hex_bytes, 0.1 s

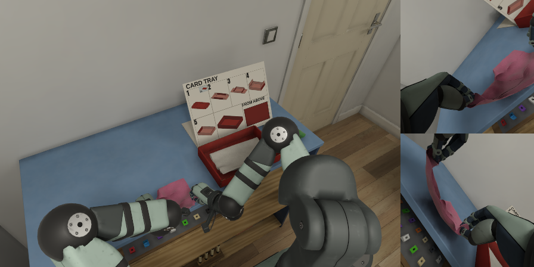R -14 834 502, -22 94 26, -60 -35 72, 0, tips 13 39 101, 18 47 104, 4 50 104, -11 46 102. L -163 790 433, -11 98 17, 54 20 -82, 0, tips 11 -39 102, 15 -43 105, 3 -46 104, -11 -40 102. Base. Camera 911, 0 71 71, 100 0 0

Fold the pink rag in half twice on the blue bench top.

7F182575083E7F7827FFF8008008008008008008008008008008008007CC7FF77F7EF7F07BBFFF800800800800800800800800800800800800800800800
